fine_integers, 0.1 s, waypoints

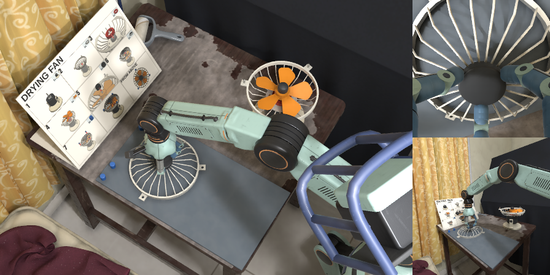R 606 163 64, 0 0 -100, 64 -77 0, 46, tips 0 -30 146, 28 16 146, -28 16 146. Base. Camera -31 670 1664, 32 -35 -88, -76 -65 -2
60579,16341,6370,29552,10593,69,4633,0,-2971,14595,2777,1574,14616,-2753,1602,14597,0,0,0

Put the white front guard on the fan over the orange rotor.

60598,16297,8121,29609,10739,51,3133,0,-1489,14045,709,462,13753,-755,478,13753,10,41,-1
